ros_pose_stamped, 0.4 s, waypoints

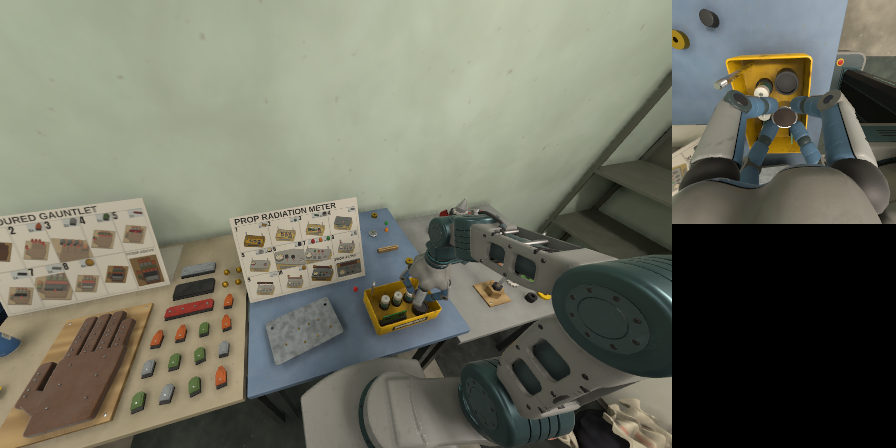R 298 -190 120, 1 0 -100, -70 72 -1, 30, tips 0 -24 157, 25 0 158, 0 25 157, -24 0 158. Base. Camera 19 142 724, 71 -19 -68, -25 -97 0
pose: {position: {x: 0.2976, y: -0.1897, z: 0.1197}, orientation: {x: -0.377, y: 0.926, z: -0.003, w: 0.006}}
gripper: {position: 0.0299}
thumb: {thumb_x: 0.0000, thumb_y: -0.0236, thumb_z: 0.1574}
index: {index_x: 0.0247, index_y: 0.0000, index_z: 0.1575}
middle: {middle_x: 0.0000, middle_y: 0.0253, middle_z: 0.1572}
ring: {ring_x: -0.0240, ring_y: 0.0000, ring_z: 0.1578}
base: {forward: 0.0000, left: 0.0000, turn_left: 0.000}

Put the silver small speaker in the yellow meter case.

pose: {position: {x: 0.2939, y: -0.2115, z: 0.0897}, orientation: {x: -0.377, y: 0.926, z: -0.001, w: 0.002}}
gripper: {position: 0.0160}
thumb: {thumb_x: 0.0000, thumb_y: -0.0163, thumb_z: 0.1545}
index: {index_x: 0.0138, index_y: 0.0000, index_z: 0.1525}
middle: {middle_x: 0.0000, middle_y: 0.0153, middle_z: 0.1527}
ring: {ring_x: -0.0116, ring_y: 0.0000, ring_z: 0.1524}
base: {forward: 0.0000, left: 0.0001, turn_left: 0.000}
